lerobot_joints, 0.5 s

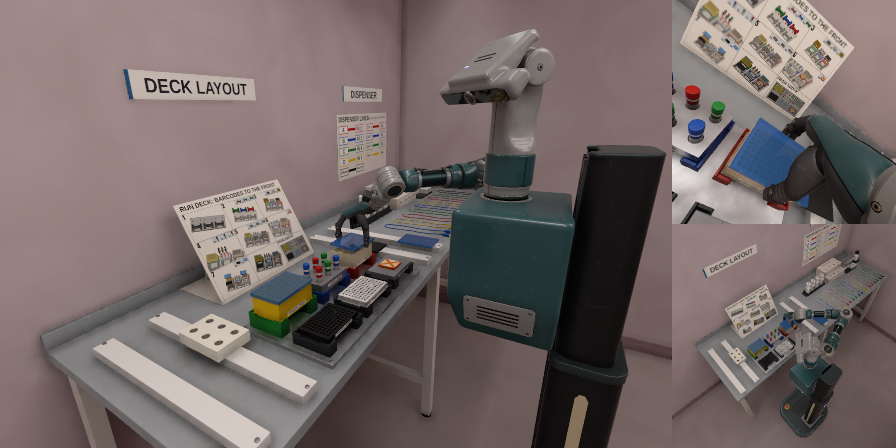R joints 106 76 -103 125 63 -63 58, 501 -246 107, 6 5 -100, 100 -1 6, 80, tips 15 -2 124, 24 93 125, 6 94 125, -10 42 56, -22 42 51. Torso joints 591. Base. Camera -23 642 489, 52 -80 -30, -84 -54 -4
{"j1.pos": 105.9, "j2.pos": 76.4, "j3.pos": -102.9, "j4.pos": 125.3, "j5.pos": 62.8, "j6.pos": -63.2, "j7.pos": 57.8, "grip.pos": 83, "thumb_x.pos": 14.8, "thumb_y.pos": -1.5, "thumb_z.pos": 124.4, "index_x.pos": 23.5, "index_y.pos": 93.2, "index_z.pos": 125.1, "middle_x.pos": 6.3, "middle_y.pos": 93.7, "middle_z.pos": 125.2, "ring_x.pos": -9.8, "ring_y.pos": 42.1, "ring_z.pos": 56.2, "little_x.pos": -22.2, "little_y.pos": 42.2, "little_z.pos": 51.1, "t1.pos": 591.0, "forward.pos": 0.0, "left.pos": 0.0, "turn_left.pos": 0.0}

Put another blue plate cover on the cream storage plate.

{"j1.pos": 104.5, "j2.pos": 76.3, "j3.pos": -103.4, "j4.pos": 125.4, "j5.pos": 61.0, "j6.pos": -62.1, "j7.pos": 58.9, "grip.pos": 68, "thumb_x.pos": 15.8, "thumb_y.pos": 22.4, "thumb_z.pos": 125.2, "index_x.pos": 22.7, "index_y.pos": 80.9, "index_z.pos": 125.8, "middle_x.pos": 6.2, "middle_y.pos": 82.6, "middle_z.pos": 124.4, "ring_x.pos": -9.9, "ring_y.pos": 42.3, "ring_z.pos": 56.1, "little_x.pos": -21.9, "little_y.pos": 42.2, "little_z.pos": 51.0, "t1.pos": 591.0, "forward.pos": 0.0, "left.pos": 0.2, "turn_left.pos": 0.0}
